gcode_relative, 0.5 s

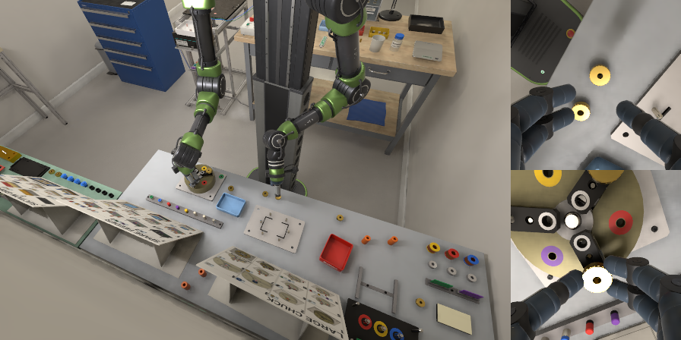R 428 -156 942, 0 0 -100, 22 97 0, 16, tips 0 -18 145, 12 15 146, -12 16 146. L 283 180 928, 0 0 -100, 82 58 0, 36, tips 0 27 146, 12 -26 147, -12 -26 147. Base. Camera 762 405 1808, -48 -32 -81, -50 86 -4

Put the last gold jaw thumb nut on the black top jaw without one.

T1 G91 G1 X0.0 Y0.0 Z0.0 A0.0 B0.0 C0.0 S1.7
T2 G91 G1 X-0.4 Y3.1 Z-11.7 A0.0 B0.0 C0.0 S33.9
